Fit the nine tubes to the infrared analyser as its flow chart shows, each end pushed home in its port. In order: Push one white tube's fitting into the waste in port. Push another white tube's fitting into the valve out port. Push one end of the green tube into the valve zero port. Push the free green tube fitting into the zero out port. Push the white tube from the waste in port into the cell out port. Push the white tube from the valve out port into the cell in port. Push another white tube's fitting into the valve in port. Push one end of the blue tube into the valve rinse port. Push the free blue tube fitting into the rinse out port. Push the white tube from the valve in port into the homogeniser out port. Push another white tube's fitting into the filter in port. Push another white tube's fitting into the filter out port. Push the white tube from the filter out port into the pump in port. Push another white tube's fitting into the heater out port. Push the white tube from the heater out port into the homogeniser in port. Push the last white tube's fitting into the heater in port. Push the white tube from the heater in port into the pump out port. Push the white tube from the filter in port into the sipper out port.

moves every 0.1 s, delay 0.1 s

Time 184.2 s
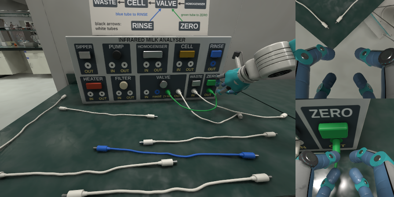C526 R582544370500564577570554454022t500482623i518500623m500518623r482500623e623470284 L421482284500600500600500508040t500527623i527500623m500473623r473500623e364445243 E495526

R533493480497515500500
R532494482497516501500
R530496483497516501500
R529498484497515500500e506494492
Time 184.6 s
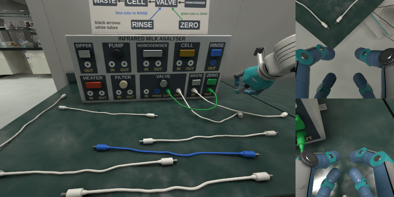C526 R596542361517567572557553437022t500482623i518500623m500518623r482500623e628467278 L421481284500600500600500508040t500527623i527500623m500473623r473500623e364445243 E495526

R528500486498515500500 Le499497499
R527500487499516501500
R528499488500516501500
R528504487499516500500
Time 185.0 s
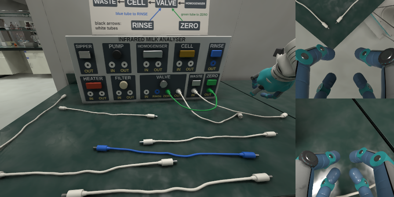C526 R609544355533569564540552424022t500482623i518500623m500518623r482500623e630465276 L421482284500600500600500508040t500527623i527500623m500473623r473500623e364444243 E495526

R525503490499516500500
R525505490499516500500
R524506490500515500500
R522507490500515500500
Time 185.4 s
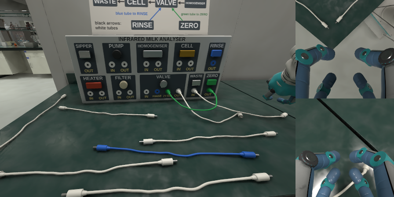C526 R621546351547570554521551416022t500482623i518500623m500518623r482500623e631467275 L421482284500600500600500508040t500527623i527500623m500473623r473500623e364444243 E495526

R519507492499514500500
R515507495499512501500
R511505497500509500500
R507503497500506500500
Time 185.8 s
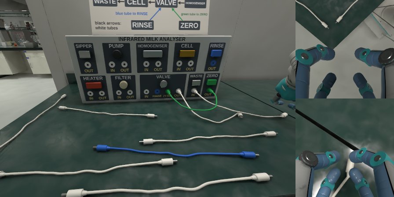C526 R628550348556570544505550414022t500482623i518500623m500518623r482500623e631469276 L421482284500600500600500508040t500527623i527500623m500473623r473500623e364444243 E495526

R503500498
hold
R501498500
hold
R500499499
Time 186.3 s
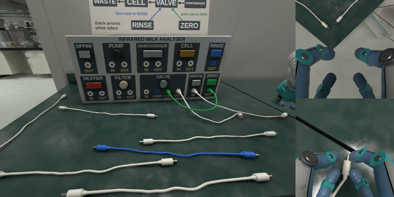C526 R629551348557571543503550414022t500482623i518500623m500518623r482500623e630470276 L421482284500600500600500508040t500527623i527500623m500473623r473500623e364444243 E495526

R499501498500502500500
R499503498500503500500
R499504499500503500500
R498504498500503500500
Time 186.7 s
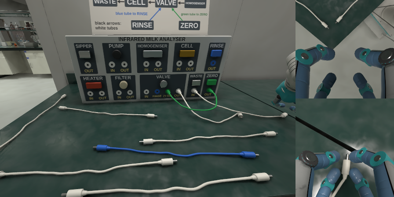C526 R629552347558571541500550414022t500482623i518500623m500518623r482500623e630471277 L421482284500600500600500508040t500527623i527500623m500473623r473500623e364444243 E495526

R498504498500503500500
R499504498500503500500
R499504499500503500500
R499503499500503500500
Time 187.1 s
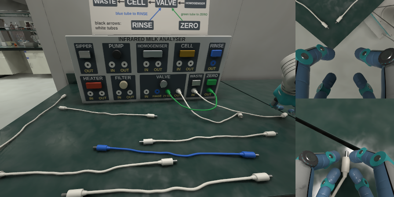C526 R628554347559571539497550414022t500482623i518500623m500518623r482500623e629473278 L421482284500600500600500508040t500527623i527500623m500473623r473500623e364444243 E495526

R499503498500503500500
R499503498500503500500
R499503499500503500500
R498503499500503500500
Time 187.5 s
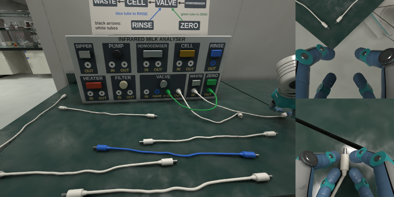C526 R628557346561571535492550414022t500482623i518500623m500518623r482500623e627475280 L421482284500600500600500508040t500527623i527500623m500473623r473500623e364444243 E495526

R499504498
R500504499500501500500
R500504499
R500504499
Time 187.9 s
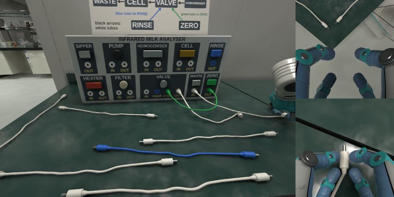C526 R627559346562571534490550414022t500482623i518500623m500518623r482500623e626476280 L421482284500600500600500508040t500527623i527500623m500473623r473500623e364444243 E495526

R500503500
R500502500
R500502500
R500502499
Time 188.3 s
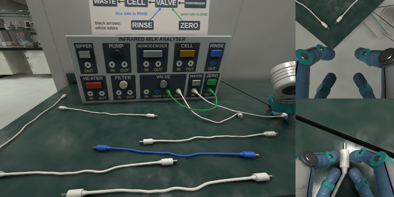C526 R627561346562571534490550414022t500482623i518500623m500518623r482500623e625478281 L421482284500600500600500508040t500527623i527500623m500473623r473500623e364444243 E495526

R500502499
R500499499
hold
Rm500502501r498500501
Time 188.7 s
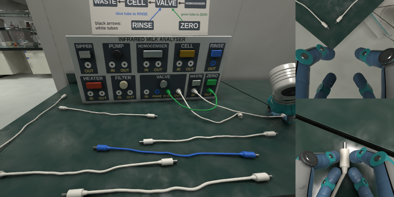C526 R627562346562571534490550414021t500482623i518500623m500516623r484500623e625478281 L421482284500600500600500508040t500527623i527500623m500473623r473500623e364444243 E495526

hold
Rm500502501
Rr498500501
Rm500501501r499500501
Rt500505500i496500500m500496500r504500500
hold
Rt500505500i495500500m500495500r505500500
R500498500t500505500i495500500m500495500r505500500
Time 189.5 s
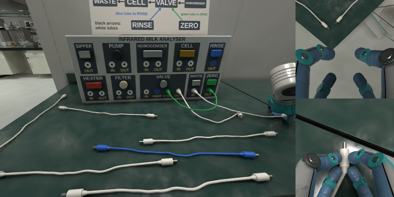C526 R627562346562571534490550414014t500486623i515500623m500514623r486500623e625478281 L421482284500600500600500508040t500527623i527500623m500473623r473500623e364444243 E495526

Rt500505500i495500500m500499500r503500500
Rt500505500i495500500m500500499r500500499
Rt500505500i495500500
Rt500505500i495500500
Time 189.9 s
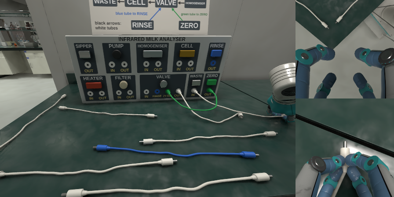C526 R627562346562571534490550414007t500493623i509500624m500513623r487500623e625478281 L421482284500600500600500508040t500527623i527500623m500473623r473500623e364444243 E495526

Rt500501500i494500500
R500499499t500500499i492500501
R500501499t500501499i492500501
Rt500509496i489500492m500491496r508500496
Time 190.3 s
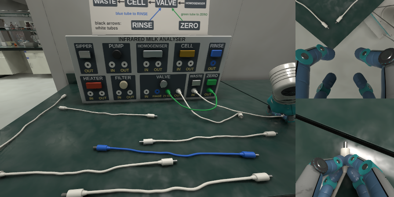C526 R627562346562571534490550414008t500492624i507500627m500513623r487500623e625478281 L421482284500600500600500508040t500527623i527500623m500473623r473500623e364444243 E495526

Ri489500490
R501501500t500508496
Rt500507496i488500492m500493497r507500497
Rt500508496i487500492m500492496r508500496
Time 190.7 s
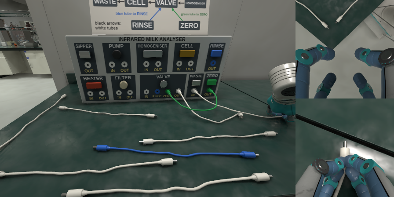C526 R627562346562571534490550414002t500495623i507500624m500511622r489500622e625478281 L421482284500600500600500508040t500527623i527500623m500473623r473500623e364444243 E495526

R500501500t500509495i485500491m500491495r510500495
Rt500510494i484500490m500489494r511500494
Ri483500490m500488494r512500494
Rt500511494i482500489m500487493r513500493
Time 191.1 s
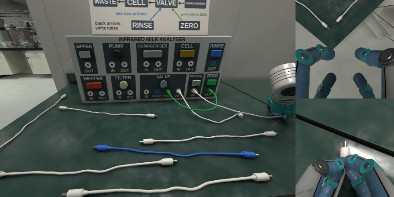C526 R627562346562571534490550414001t500496623i507500624m500510622r489500622e625478281 L421482284500600500600500508040t500527623i527500623m500473623r473500623e364444243 E495526

Rt500512493i481500487m500486492r514500492
Rt500513492i479500486m500485491r515500491
Ri478500485m500483490r517500490
Rt500514491i477500484m500482489r518500489
R500499500t500515490i476500483m500481488r519500488
R499496500t500516490i475500482m500480487r520500487
R498490500t500516489i474500481m500479486r521500486
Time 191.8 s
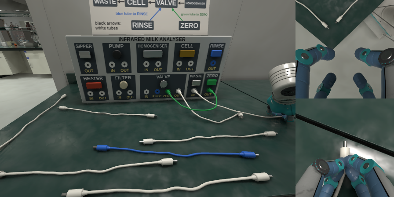C526 R627562346562571534490550414001t500496622i506500624m500510622r489500622e625478281 L421482284500600500600500508040t500527623i527500623m500473623r473500623e364444243 E495526

R495481499500499500500t500517488i473500479m500478484r522500485
R491475499500498499500i472500478m500477483r523500484
R487473499500497499500t500518487i471500477m500476482r524500483
R484474499501497499500t500518487i470500476m500475481r525500482
